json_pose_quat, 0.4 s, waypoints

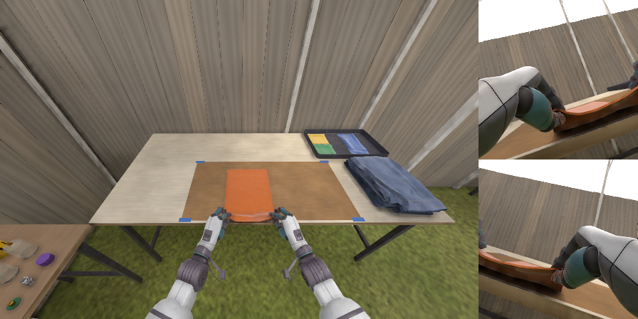R 492 -162 857, 74 39 -54, 59 0 80, 0, tips 21 49 154, 31 66 156, 6 66 153. L 490 56 858, 74 -39 -55, -60 0 -80, 0, tips 21 -47 153, 30 -65 155, 6 -67 153. Base. Head 0 42. Camera 117 0 1551, 74 0 -67, 0 -100 0
{"right": {"position": [0.492, -0.162, 0.857], "rotation": [0.184, 0.556, 0.681, 0.440], "gripper": 0.000, "thumb": [0.021, 0.049, 0.154], "index": [0.031, 0.066, 0.156], "middle": [0.006, 0.066, 0.153]}, "left": {"position": [0.490, 0.056, 0.858], "rotation": [0.187, -0.557, 0.681, -0.437], "gripper": 0.000, "thumb": [0.021, -0.047, 0.153], "index": [0.030, -0.065, 0.155], "middle": [0.006, -0.067, 0.153]}, "base": [0.000, 0.000, 0.000], "head": [-0.001, 0.732]}

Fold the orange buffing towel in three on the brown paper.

{"right": {"position": [0.522, -0.163, 0.888], "rotation": [0.167, 0.567, 0.685, 0.426], "thumb": [0.023, 0.066, 0.148], "index": [0.029, 0.052, 0.150], "middle": [0.006, 0.065, 0.153]}, "left": {"position": [0.520, 0.057, 0.889], "rotation": [0.169, -0.568, 0.686, -0.423], "thumb": [0.023, -0.061, 0.148], "index": [0.029, -0.055, 0.151], "middle": [0.006, -0.066, 0.152]}, "head": [-0.001, 0.731]}
